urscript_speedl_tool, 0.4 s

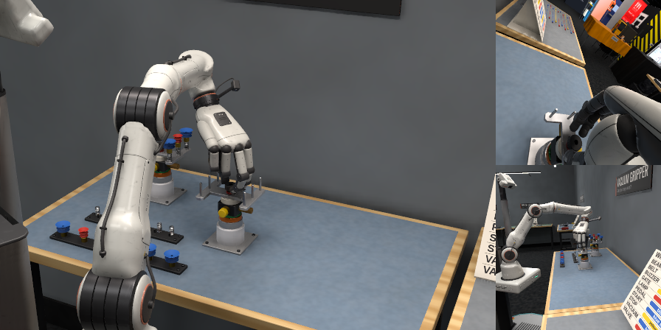R -30 746 1576, 0 100 0, 58 0 -82, 34, tips 21 39 176, 34 94 178, 9 95 178, -14 58 91, -30 56 82. Camera 917, 1 41 91, 100 -1 0

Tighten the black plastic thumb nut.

speedl(in_tool([0.000, 0.003, -0.007, 0.01, 0.00, -1.58]), a=5)
rq_move(191)
set_thumb([0.000, 0.000, 0.000])
set_index([0.000, 0.000, 0.000])
set_middle([0.000, 0.000, 0.000])
set_ring([0.000, 0.001, 0.003])
set_little([-0.001, 0.000, 0.003])
